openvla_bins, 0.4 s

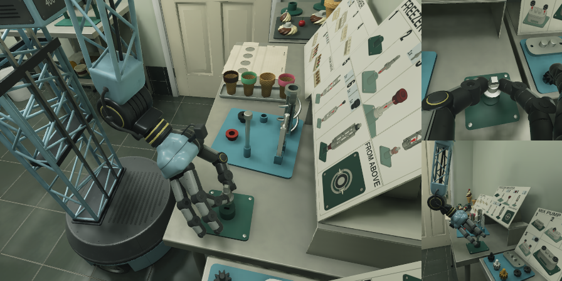R 31 110 577, 73 66 19, -42 65 -64, 12, tips 0 -17 175, 30 95 176, 0 18 177, -30 95 176. Camera 588, -8 -70 -71

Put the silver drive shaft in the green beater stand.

129 134 134 128 127 129 0 128 128 128 128 128 128 128 128 128 128 128 128
